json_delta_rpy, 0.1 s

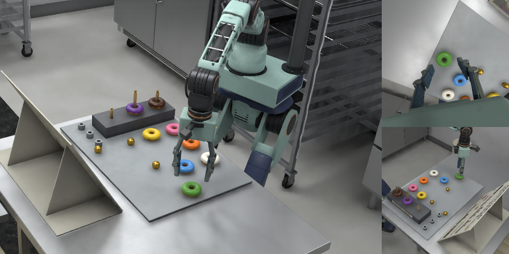R 647 202 82, -1 -1 -100, 43 -90 0, 72. Base. Camera 1871 941 1098, -72 -45 -52, -57 81 9

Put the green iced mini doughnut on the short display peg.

{"arm": {"position": {"x": 0.2, "y": 1.4, "z": -10.8}}}
